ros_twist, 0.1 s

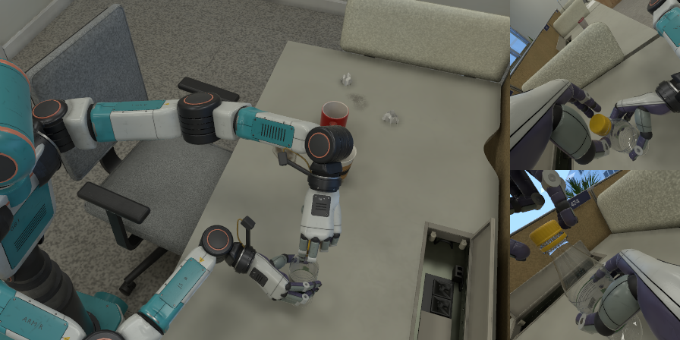R 721 111 100, 76 55 -34, 59 -81 0, 50, tips 15 11 123, 21 75 123, 4 77 122, -12 77 120, -28 76 107. L 707 110 215, 0 0 -100, -18 98 0, 42, tips 15 -19 122, 24 -76 123, 6 -76 123, -9 -32 78, -18 -32 70. Camera 772 -474 1106, -20 63 -75, 95 31 1

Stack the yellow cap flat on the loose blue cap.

right_twist: {linear: {x: 0.000, y: 0.000, z: 0.000}, angular: {x: 0.00, y: 0.00, z: 0.00}}
right_gripper: {position: 0.034}
right_thumb: {thumb_x: 0.000, thumb_y: 0.000, thumb_z: 0.000}
right_index: {index_x: 0.000, index_y: 0.000, index_z: 0.000}
right_middle: {middle_x: 0.000, middle_y: 0.000, middle_z: 0.000}
right_ring: {ring_x: 0.000, ring_y: 0.000, ring_z: 0.000}
right_little: {little_x: 0.000, little_y: 0.000, little_z: 0.000}
left_twist: {linear: {x: -0.006, y: 0.009, z: 0.002}, angular: {x: 0.00, y: 0.00, z: 0.00}}
left_gripper: {position: 0.039}
left_thumb: {thumb_x: -0.004, thumb_y: -0.025, thumb_z: 0.000}
left_index: {index_x: 0.000, index_y: 0.050, index_z: 0.000}
left_middle: {middle_x: 0.000, middle_y: 0.032, middle_z: 0.000}
left_ring: {ring_x: 0.000, ring_y: 0.000, ring_z: 0.000}
left_little: {little_x: 0.000, little_y: 0.000, little_z: 0.000}
